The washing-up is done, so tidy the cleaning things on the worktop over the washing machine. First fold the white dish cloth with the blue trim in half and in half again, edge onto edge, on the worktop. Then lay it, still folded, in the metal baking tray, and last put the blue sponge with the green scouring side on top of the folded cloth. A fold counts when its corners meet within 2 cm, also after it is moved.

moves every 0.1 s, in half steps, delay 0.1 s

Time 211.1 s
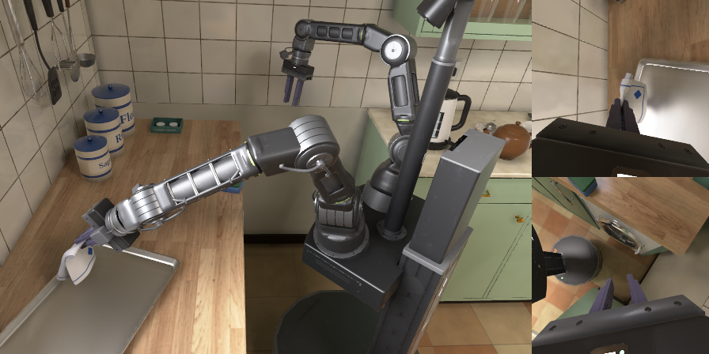C536 R532668604487598488426499567030e608598561 L399678418427565523562576481004e528604422

L470530421e474570430
L500542444500500500500e494546452
L527548466
L539550482
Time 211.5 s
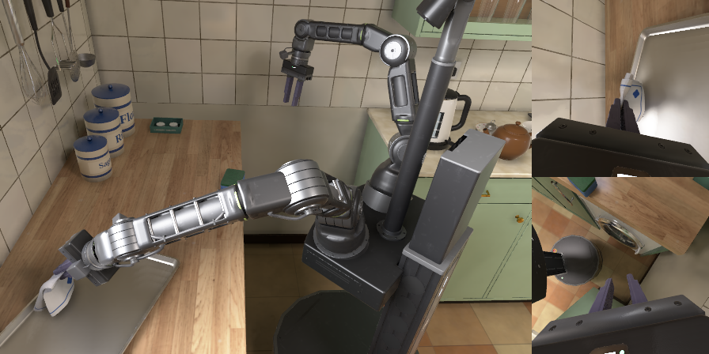C536 R532668604487598488426499567030e607598561 L395686403428565524562576481004e524618406

L545552489
L547548488
L547540488e534516471
L547530488e540516469
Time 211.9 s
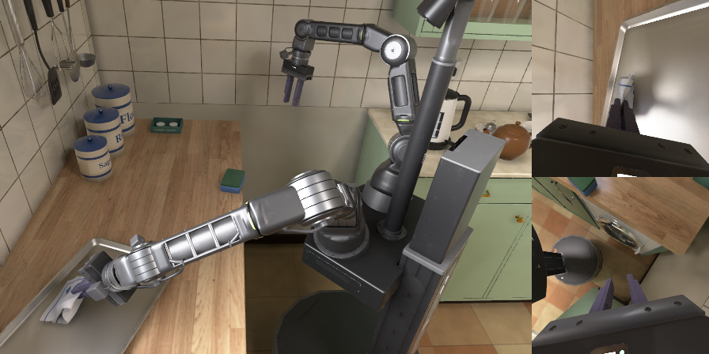C536 R532668604487598488426499567030e607598561 L404697400428565523562576480004e530620400

L547522488500502500516e541514473
L543516489e538512478
L535512491e531512484
L519506495e516508492
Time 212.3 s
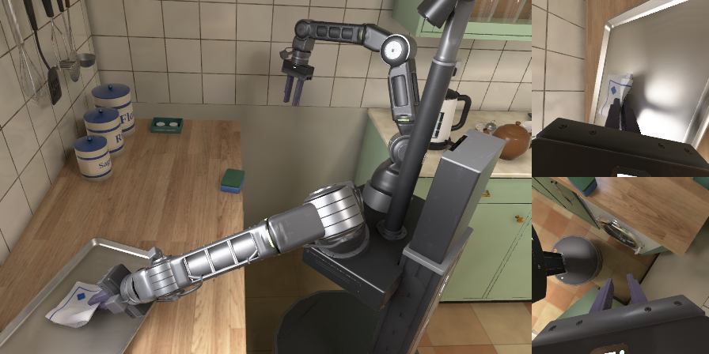C536 R532668604487598488426499567030e607598561 L413702397428565524562576480010e538624394

Le503502497
R502498501
hold
hold
hold
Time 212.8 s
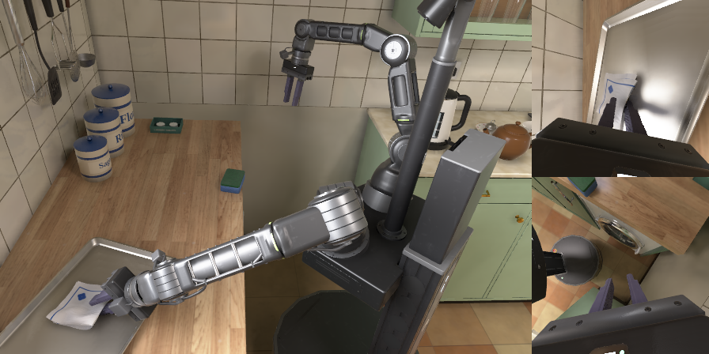C536 R532668604487598488426499567030e607598561 L415703396428565524562576480020e540625393

hold
hold
L503496503
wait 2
L518492498500500500506
L531484492
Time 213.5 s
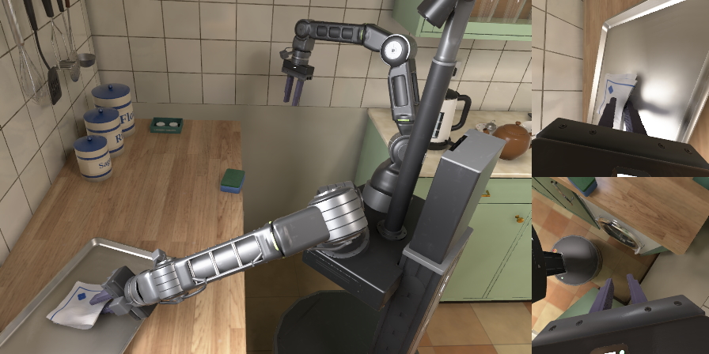C536 R532668604487598488426499567030e607598561 L415703397428565524562576480020e542624393

L537474491
L539468492500500500540
L542462502500500498540
L546460519499500496540
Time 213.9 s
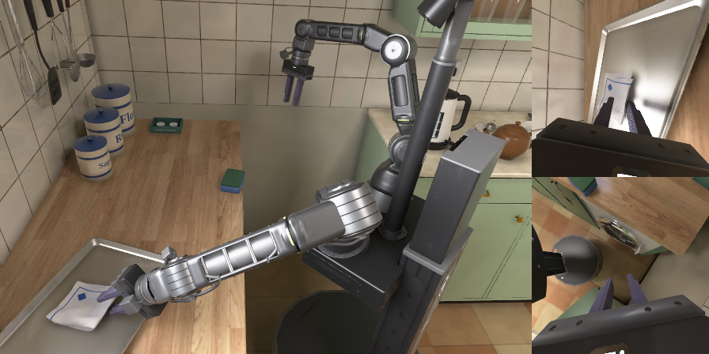C536 R532668604487598488426499567030e607598561 L422698395428565524562576480034e548621394

L546468550498498492540
L545480581497498486538
L545488602496498483500
L545492610497498480500
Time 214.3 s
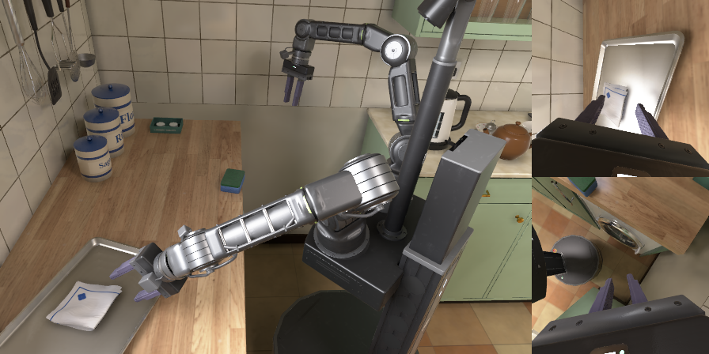C536 R532668604487598488426499567030e607598561 L432691405432570521567571479070e554609404

L547494614497498480500
L547496614495498481500
L547494614496498483500
L547492614498498482500
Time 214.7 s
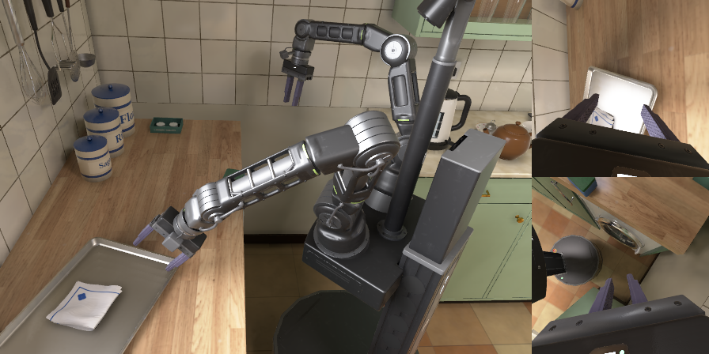C536 R532668604487598488426499567030e608598561 L442691429442580517577560479090e556598421

L547490612497498480500
L545490612495500481500
L545490612496500483500
L545490612498498482500
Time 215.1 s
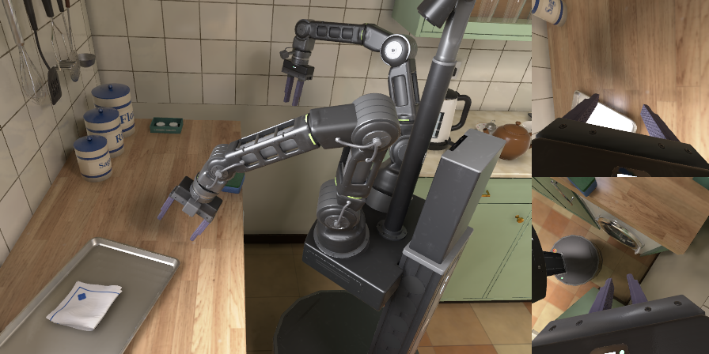C536 R532668604487598488426499567030e608598561 L452689453454588513585548478090e559594431

L545490612498498482500
L545492612497498480500
L547492612497498480500
L547492612498498482500
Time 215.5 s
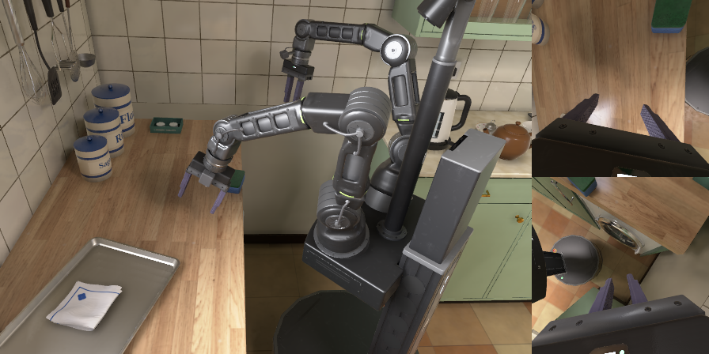C536 R532668604487598488426499567030e608598561 L462688478467594509591534478090e554593434

L547492612498498482500
L545492610497498480500
L544496608498498482500
L545500602496498483500
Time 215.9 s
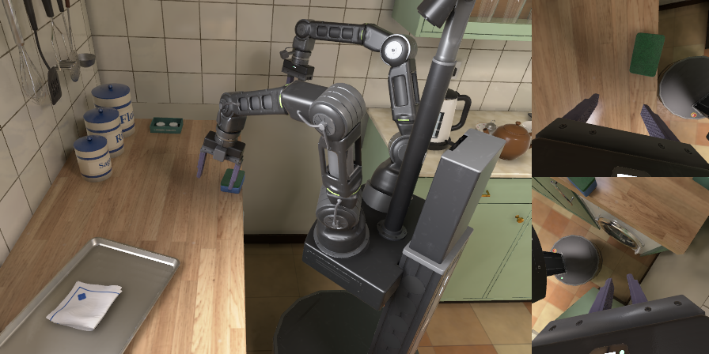C536 R532668604487598488426498567030e608598561 L473686506482598504596518479090e535595441

L541512587495498481500
L532526570497498480500
L523530550498498484500
L517524533499498488500
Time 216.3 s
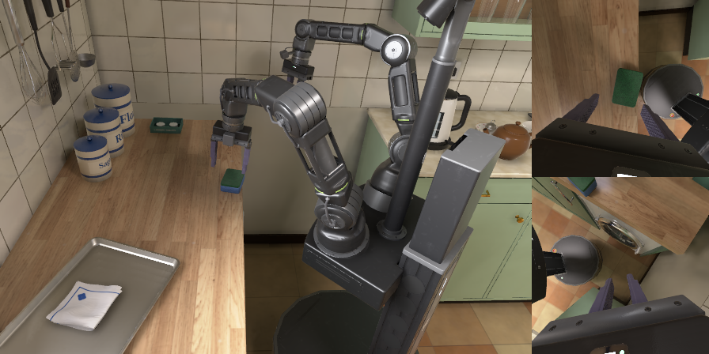C536 R532668604487598488426498567030e608598561 L481690524496600500598504481090e519600451

L510514514
L505504503
hold
hold
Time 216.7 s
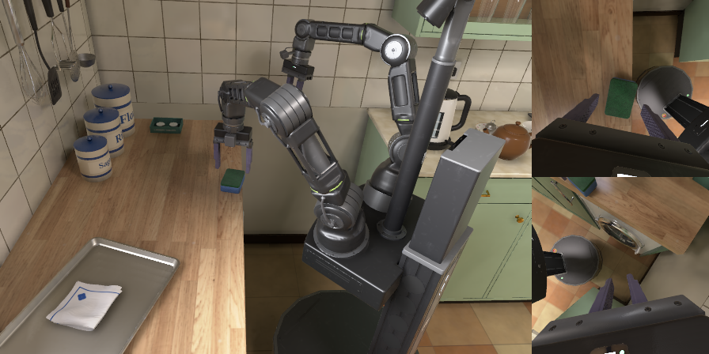C536 R532668604487598488426499567030e608598561 L483693527500600499598500481090e517601453

hold
hold
L500498498
L499498496
hold
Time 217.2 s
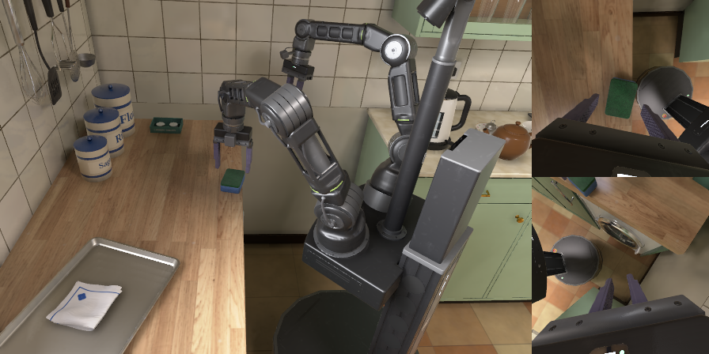C536 R532668604487598488426499567030e608598561 L483693527500600500598500481090e517601453

hold
hold
L503516497500498500500
L503534497e484510500
L503542497500498500500
